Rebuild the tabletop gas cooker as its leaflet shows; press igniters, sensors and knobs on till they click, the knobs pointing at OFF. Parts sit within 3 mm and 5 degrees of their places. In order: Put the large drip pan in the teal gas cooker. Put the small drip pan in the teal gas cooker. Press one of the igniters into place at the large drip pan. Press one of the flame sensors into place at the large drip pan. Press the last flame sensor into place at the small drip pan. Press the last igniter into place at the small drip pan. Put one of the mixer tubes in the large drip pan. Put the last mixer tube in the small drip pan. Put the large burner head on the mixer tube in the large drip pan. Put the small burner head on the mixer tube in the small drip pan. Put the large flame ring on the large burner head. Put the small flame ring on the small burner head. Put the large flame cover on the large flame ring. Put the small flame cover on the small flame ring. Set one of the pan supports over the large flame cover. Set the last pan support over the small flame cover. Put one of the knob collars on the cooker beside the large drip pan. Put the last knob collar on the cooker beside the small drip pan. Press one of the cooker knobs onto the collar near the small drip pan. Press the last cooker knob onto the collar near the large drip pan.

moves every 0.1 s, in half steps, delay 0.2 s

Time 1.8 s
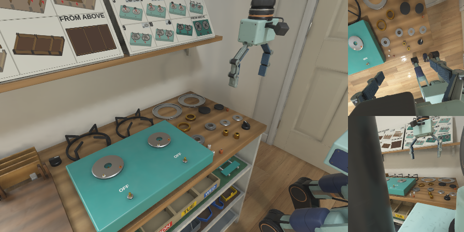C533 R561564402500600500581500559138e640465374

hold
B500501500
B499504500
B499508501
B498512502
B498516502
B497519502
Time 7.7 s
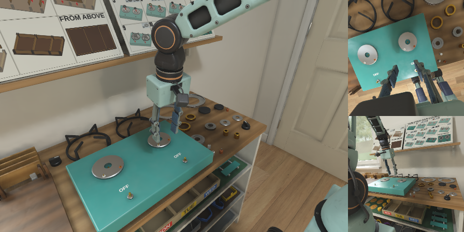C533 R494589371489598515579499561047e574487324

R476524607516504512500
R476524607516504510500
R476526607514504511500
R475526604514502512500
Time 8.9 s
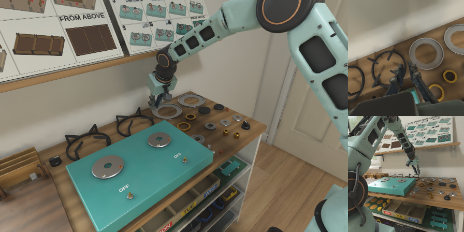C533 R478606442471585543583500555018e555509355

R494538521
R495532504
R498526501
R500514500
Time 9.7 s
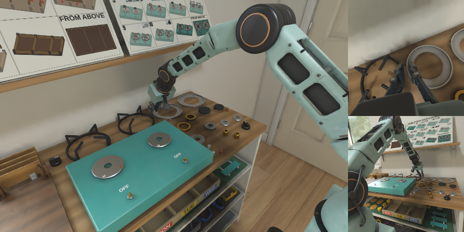C533 R475618453468582548584501554018e550519362

R500476500
R499452498
R505440494499492498500
R510448491497482497500
R519468486497466497500
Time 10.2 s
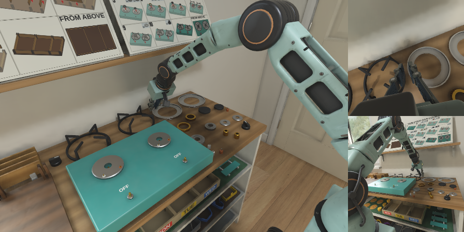C533 R475613452468582548584501554018e551516361

R524492482496452495500
R528512481494444495500
R527528479494442493500
R524538482494448495500
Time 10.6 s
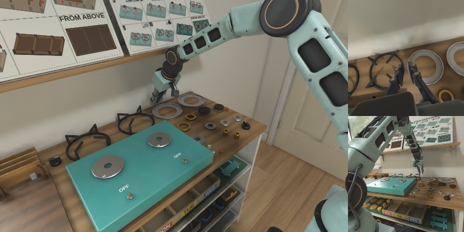C533 R479606449461583538569499573018e564512366

R517544487495460497500
R510542493498478499500
R503534497498492501500
R499518498
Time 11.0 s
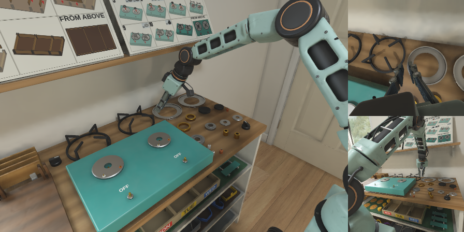C533 R485614446453586518535500594018e577521378

R501506502500500500500
hold
hold
hold
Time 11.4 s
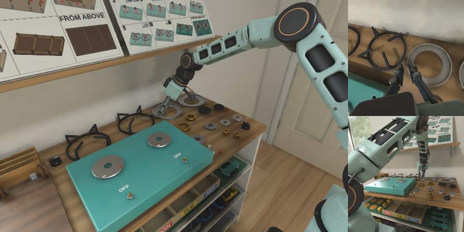C533 R485618445452586517534501594018e577522379

R500512500
R501524502
R500528500
R500520500
R500510500
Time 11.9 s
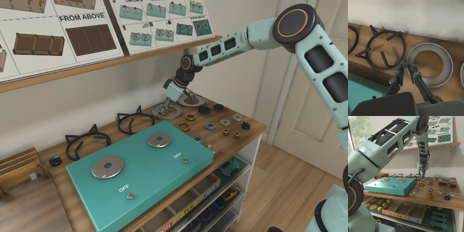C533 R485620446452586517534500594018e577523380

R500504500500500500482
R500506500
hold
hold
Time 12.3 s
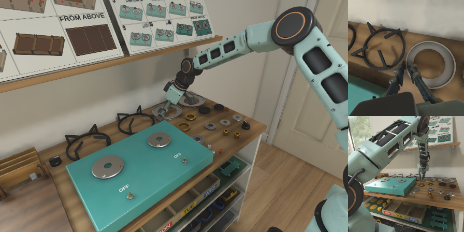C533 R485623446452586517534500594017e577524380

hold
hold
R500486500
R500466500
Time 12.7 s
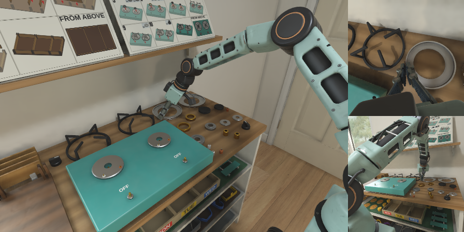C533 R485623446452586517534500594003e577524381

R503446497
R506444492
R505464494
R501490498
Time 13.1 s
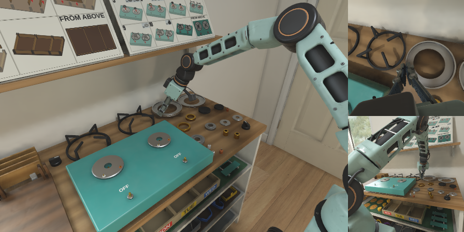C533 R485617445452586517534501594003e578521379

hold
R500498500
hold
hold
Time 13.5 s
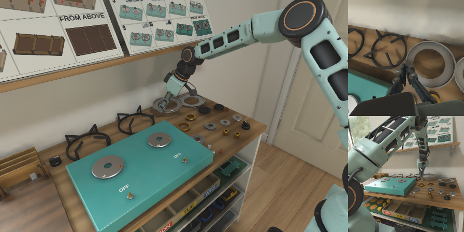C533 R486612444452586517534501594003e579519377

R499490496
R497478489500498500500
R488472468
R477474444500496500500
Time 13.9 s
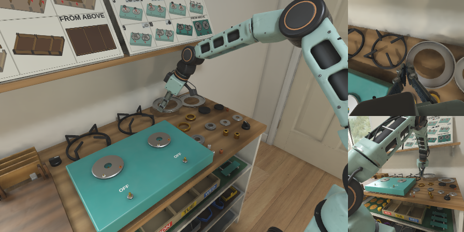C533 R485611444452586517534501594003e579518377

R468480420502494499500
R464486406499492498500
R459488399499492498500
R462490401500492500500
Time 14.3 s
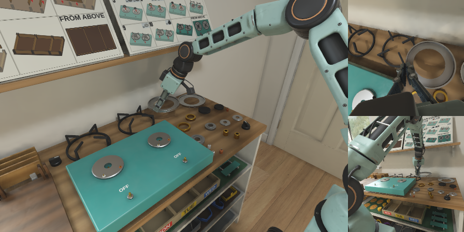C533 R480606430452586515530500595003e577509368

R463492398498492501500e492474465
R463492398498492501500
R468494399500492500500
R468494395500492500500
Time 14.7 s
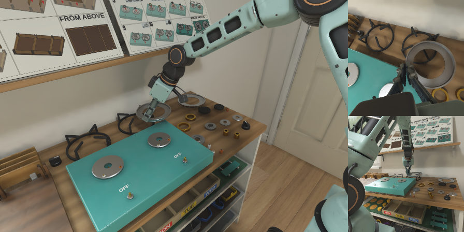C533 R472604408451586512525500597003e574503360

R467494397500492500500
R463496398498492501500
R462498401498492501500
R463500405499492498500
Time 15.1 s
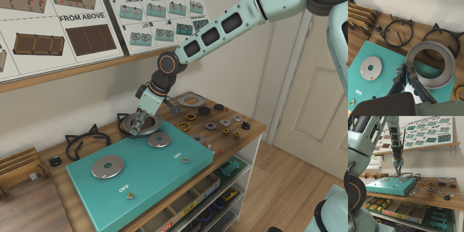C533 R465602388450586510520500598003e571499352

R462500401500492500500
R461498399500492500500
R464500402500492500500
R464500406500492500500
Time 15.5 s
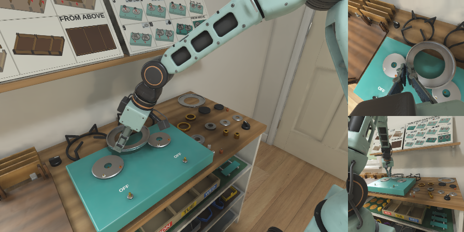C533 R457602366450586507514501599003e565496343

R470502421501494502500
R479506437501496502500
R490506461
R497506484
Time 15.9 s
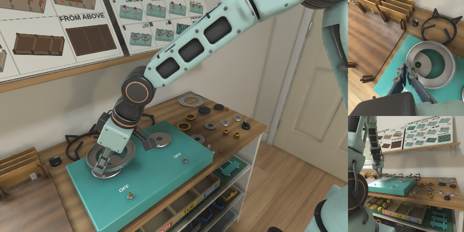C533 R449603346450586504509500600003e559495335

hold
R500502500
hold
hold
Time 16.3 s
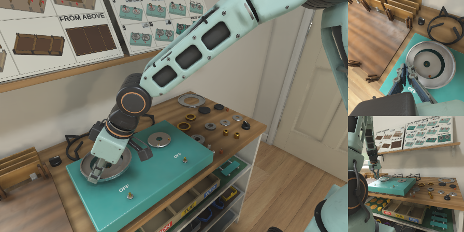C533 R448604341449586504508501600003e557495333

hold
R501510498
R505520496499500498500
R503522497
R501516498
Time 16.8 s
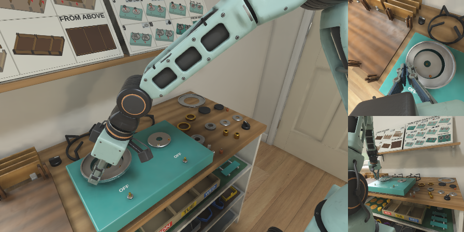C533 R448606340449586503508501600003e557496333

R501512498
R501510498
R500508500
R500504500
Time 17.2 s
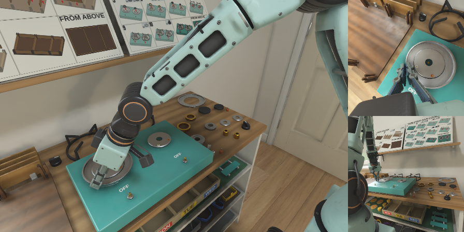C533 R449609340450586503508501600003e555497333

hold
hold
R500504500500500500514
R500504500500500500508
hold
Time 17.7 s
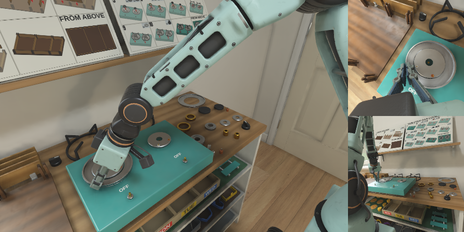C533 R449609340450586503508501600003e555497333

hold
hold
hold
R501484504
R505466511
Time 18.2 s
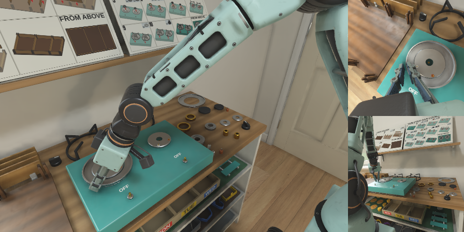C533 R449609339449586503508501600013e555497333

R514458531500504500500
R523466556500506500504
R533478576498508501500
R542484592500510500500
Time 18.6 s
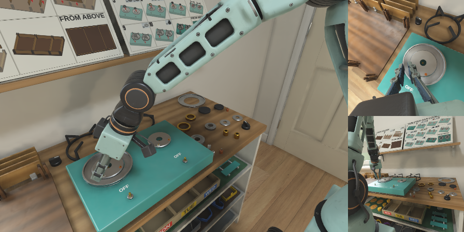C533 R452602346450586505511501599014e561494334

R547492603500512500500
R547498603500512500500
R548502605499510498500
R547502603500510500500
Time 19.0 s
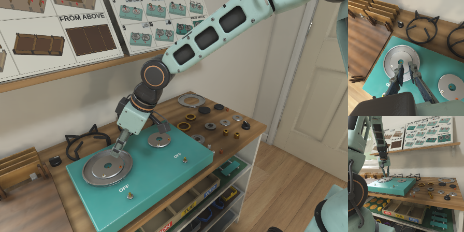C533 R461599368450586509519501598018e569494340

R546504599500512500500e528508538
R548506596502512499500e526510538
R546510599502512499500e522514537
R544512598500512500500e519518536
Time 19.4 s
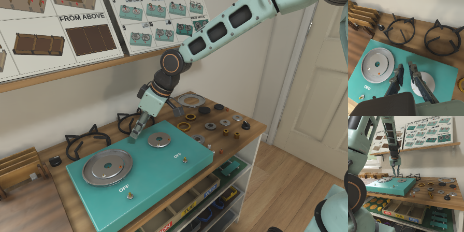C533 R471600387451586512526501597018e574495347

R547514601500512500500
R548514598500510500500
R549516600502510499500
R550518604502512499500
